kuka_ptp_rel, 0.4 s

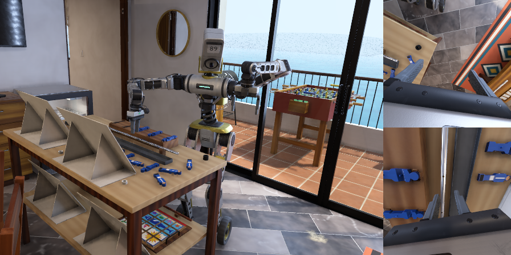R joints 82 51 -85 95 -98 87 -49, 486 -262 91, 6 -1 -100, 100 5 6, 35. L joints -26 125 35 98 121 -90 26, 410 348 290, 0 0 -100, 0 100 0, 110. Torso joints 430. Base. Camera 1815 716 610, -87 -40 -29, -43 90 5

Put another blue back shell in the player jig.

R: PTP_REL {A1 -1.33, A2 -7.08, A3 1.16, A4 -7.00, A5 -8.82, A6 -4.48, A7 30.20}
